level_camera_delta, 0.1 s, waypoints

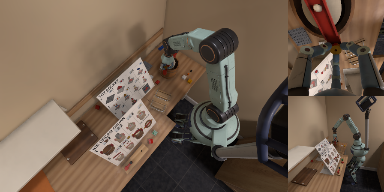R 130 894 597, 0 100 0, 16 0 -99, 23, tips 0 -20 146, 17 10 146, -16 9 146. Base. Camera 1861, -4 93 37, 100 4 0

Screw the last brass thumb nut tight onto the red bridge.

R500499500500579500485t500511495i486491493m513492493 B500501500
